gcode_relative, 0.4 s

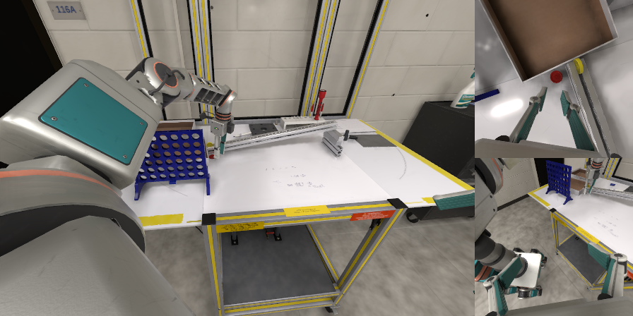R 435 -83 1158, -13 74 -66, 97 24 8, 144. L 646 600 944, -4 15 -99, 97 26 0, 35. Camera 113 56 1411, 65 53 -55, 63 -78 0

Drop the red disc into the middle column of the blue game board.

T2 G91 G1 X-2.6 Y4.9 Z-5.5
